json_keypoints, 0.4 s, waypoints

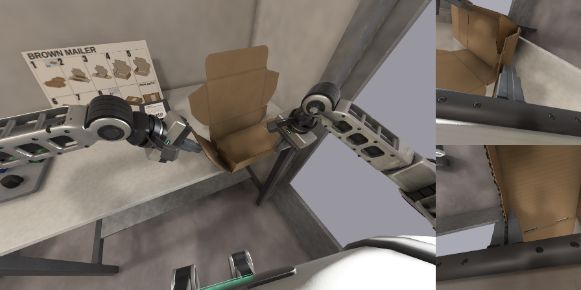R 396 -286 900, 20 6 -98, 94 28 21, 3. L 391 -14 968, 21 -63 -75, -23 71 -67, 0. Base. Head -12 48. Camera 117 -17 1276, 66 -14 -74, -21 -98 0
{"right": {"points": [371.1, -293.4, 1017.2, 384.9, -289.2, 897.6, 406.1, -283.0, 902.4]}, "left": {"points": [366.1, 61.9, 1057.6, 388.6, -7.0, 961.4, 393.2, -21.2, 974.7]}, "base": [0.0, 0.0, 0.000], "head": [-0.210, 0.836]}

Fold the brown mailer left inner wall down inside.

{"right": {"points": [370.4, -293.5, 1016.7, 385.5, -289.1, 897.2, 404.6, -283.4, 901.6]}, "left": {"points": [373.7, 54.3, 1066.3, 393.9, -12.1, 967.9, 398.4, -26.8, 980.7]}, "head": [-0.204, 0.834]}
